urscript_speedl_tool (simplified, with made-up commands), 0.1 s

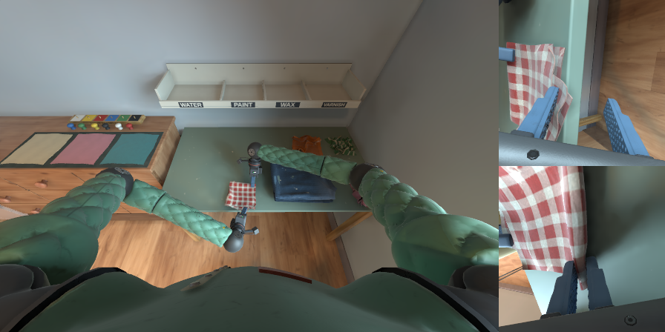R 18 830 505, -7 88 -47, -1 47 88, 12. L -26 871 343, 20 58 79, -14 82 -56, 54. Base. Head 0 52. Camera 1620, 0 79 61, 100 0 0

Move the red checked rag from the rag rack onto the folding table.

right: speedl(in_tool([0.000, 0.000, 0.000, 0.00, 0.00, 0.00]), a=5)
right: rq_move(239)
left: speedl(in_tool([0.001, 0.011, -0.003, 0.00, 0.00, 0.00]), a=5)
left: rq_move(131)
set_base([0.000, 0.000, 0.00])
set_head([0.00, 0.00])
